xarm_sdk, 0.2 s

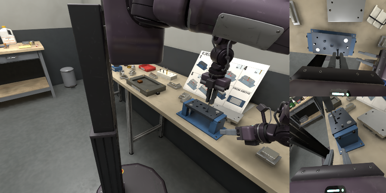R 409 -167 66, -39 72 -57, 92 28 -28, 26. L 384 -48 153, 0 0 -100, 48 -88 0, 11. Base. Camera -7 -592 510, 13 86 -49, 99 -15 1
right.set_servo_cartesian([408.7, -167.2, 66.2, -153.9, -50.4, 86.2])
right.set_gripper_position(199)
left.set_servo_cartesian([383.8, -48.2, 152.5, 179.9, 0.0, 28.6])
left.set_gripper_position(82)
base.move(0.0, 0.0, 0.0)

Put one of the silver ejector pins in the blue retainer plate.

right.set_servo_cartesian([408.7, -167.2, 66.3, -153.9, -50.3, 86.2])
left.set_servo_cartesian([383.7, -45.5, 151.9, 179.9, 0.0, 28.6])
left.set_gripper_position(0)
base.move(-0.1, -0.2, 0.0)
